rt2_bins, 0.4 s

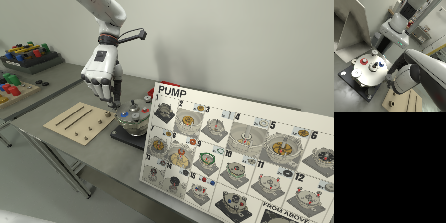R 555 70 997, 0 0 -100, -100 7 0, 5, tips 11 48 174, 22 86 178, 9 64 89, -14 61 80, -31 60 72. Camera 136 -216 1321, 76 17 -63, 18 -98 -5

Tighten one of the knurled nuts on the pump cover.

0 128 128 128 128 128 128 213 134 119 130 127 137 128 128 127 136 128 126 134 128 125 133
